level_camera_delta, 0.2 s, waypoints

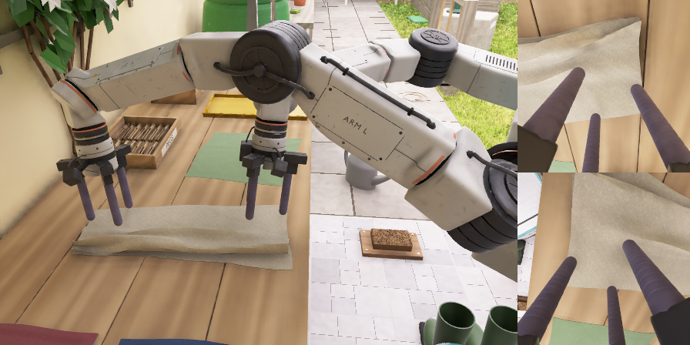R -1 524 734, -12 97 -21, -49 -24 -84, 76. L -308 526 722, 11 98 -17, -99 10 -4, 75. Camera 1417, -1 51 86, 100 1 0

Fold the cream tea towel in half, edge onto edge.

R499507500500500500501 L499508502499499500500
